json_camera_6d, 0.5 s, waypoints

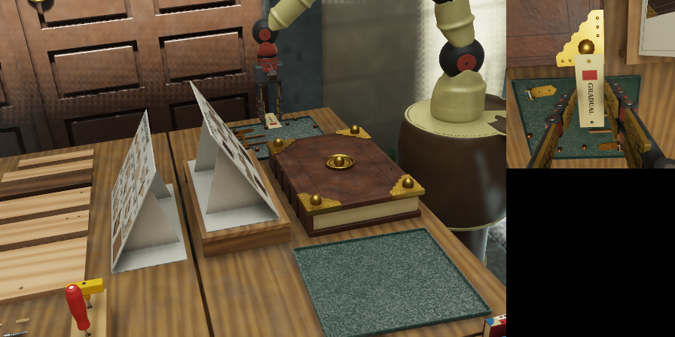R 58 -171 1828, 7 88 47, -98 16 -15, 41. Base. Camera 1720, -7 -88 -46
{"arm": {"position": [0.058, -0.171, 1.828], "rotation": [0.202, 0.444, -0.873, -0.977, 0.158, -0.145], "gripper": 0.041}, "base": [0.000, 0.000, 0.000]}

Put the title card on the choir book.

{"arm": {"position": [0.125, -0.087, 1.662], "rotation": [0.215, 0.440, -0.872, -0.974, 0.165, -0.157], "gripper": 0.039}, "base": [0.000, 0.000, 0.000]}
